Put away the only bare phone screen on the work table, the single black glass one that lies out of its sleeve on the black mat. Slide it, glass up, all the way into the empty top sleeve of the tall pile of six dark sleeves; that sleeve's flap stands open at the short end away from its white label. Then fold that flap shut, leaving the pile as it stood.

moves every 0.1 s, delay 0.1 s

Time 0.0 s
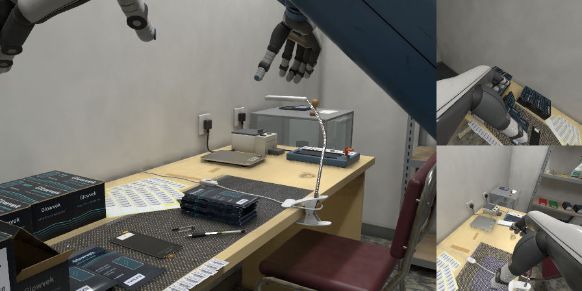C512 R541513556463590524554500584136t521485675i530648677m506649678r482650673l460647646e605390577 L461494388488560579598495519136t521515675i530352677m506351678r482350673l460353646e581527317

R501499499 L502499499
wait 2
R502498500
Ri501500500r500489501l500498501
Ri502500500m502500500r500447494l502472509
Ri503500500m503500500r502413457l508428497
Rr504429429l510415458
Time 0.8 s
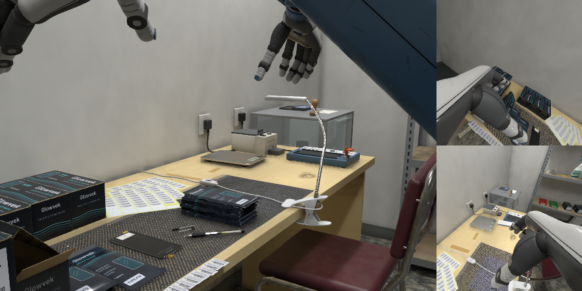C512 R541513556463590524554500584136t521485675i531648677m507649678r482608670l462626654e606390577 L461494388488560579598495519136t521515675i530352677m506351678r482350673l460353646e581527317

Rr502470435l506447433
Rr501496468l502485452
Rl500501479
Rr500500497l501501494
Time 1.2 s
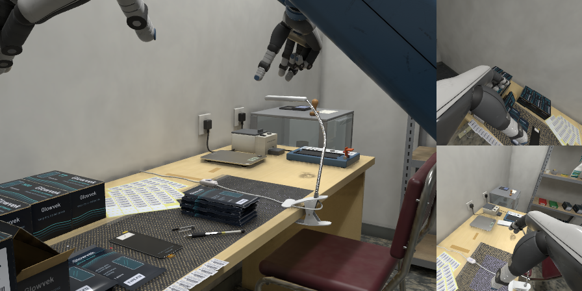C512 R541513556463590524554500584136t521484675i533648677m509649678r485557596l469554590e605390577 L461494387488560579598495519136t521515675i530352677m506351678r482350673l460353646e581527317

R501499499499501500500t500503501i501494501m500497500l501501496
R501501500495504501500t500506501i501491501m500494500
R499504501489509502500t500509501i500490500m500491500
R497506503483516502500t500509501i500491500m500490500
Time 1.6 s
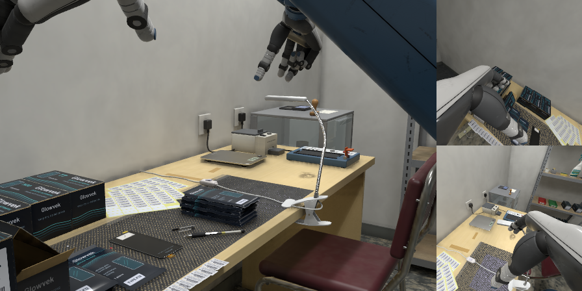C512 R541514556463591521557504582131t521489676i534640678m508644678r485557594l470555585e609392580 L460494387488560579598495519136t521515675i530352677m506351678r482350673l460353646e581527317

R495509503477521502500t500509500i500490500m500490500 L501498500
R492511501473526503500t500510500i500490500m500490500
R489512498471529504500t500511500i500490500m500490500
R487511496471530504500t500510500i500495500m500489500e517536524
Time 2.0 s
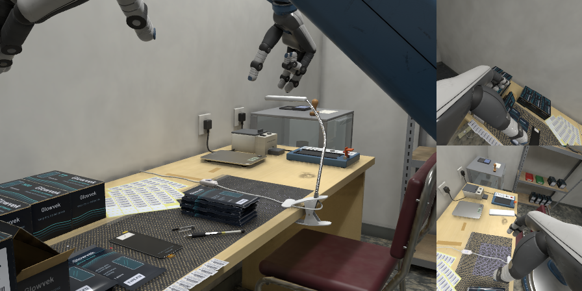C512 R538518556463593503579530554105t522502677i534627678m508631678r485557594l470555585e619405592 L460494388488560579598495519136t521515675i530352677m506351678r482350673l460353646e581527317

R486511493472530504500t500510500i500495500m500489500
R484511490473530504500t500503500i500495500m500495500
R482512487473529505500t500503500m500497500
R481512486473529505500t500501500i500499500l500500499 L502499499
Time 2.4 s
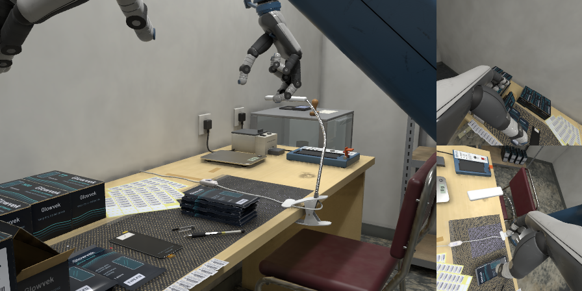C512 R531523552455588485589545501087t522512677i534619678m508620678r485557594l470555585e625417599 L460494387488560579598495519136t521515675i530352677m506351678r482350673l460353646e581527317

R480512483473529505500t500507500i500497500m500495500r500501497l500500497
R478511481473528504500t500501500i500499500m500499500r501500500l500500499
R477512478473527504500i500501500r500500501l501500501
R475513475473527504500t500498500i500501500
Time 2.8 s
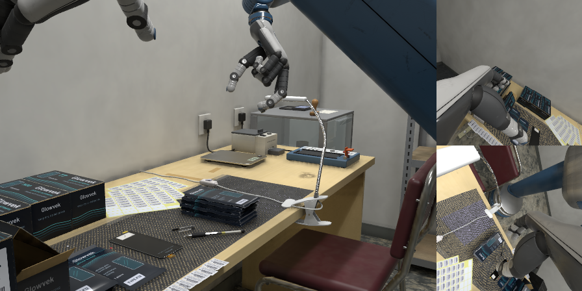C512 R520528544442578475576540449081t522515677i534617678m508617678r486557593l469555584e628428603 L461494388488560579598495519136t521515675i530352677m506351678r482350673l460353646e581527317

R474514473474526504500
R473515471475526504500
R473516468475525503500
R472518465476524503500
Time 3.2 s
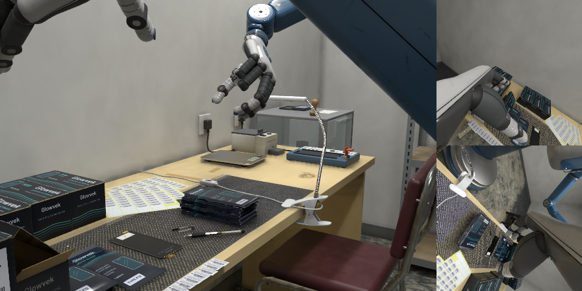C512 R508533534430567475548518414083t522514677i534618678m508618678r486557594l470555585e627439607 L460494387488560579598495519136t521515675i530352677m506351678r482350673l460353646e581527317

R470519463477524501500
R469521461479523499500
R472520463483521498500
R480516470489516498500
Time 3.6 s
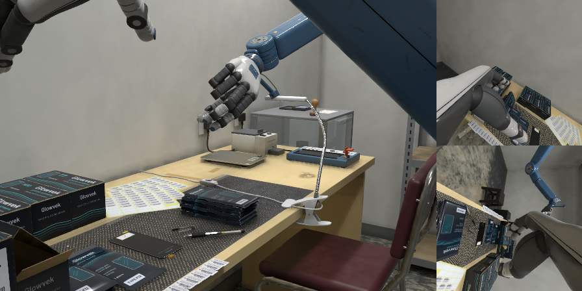C512 R494542519423561480516488402083t522514677i534618678m508618678r486557594l470555585e618457608 L460494388488560579598495519136t521515675i530352677m506351678r482350673l460353646e581527317

R487512478493511498500
R490509482495508497500
R489508483496508497500
R489509483496508497500
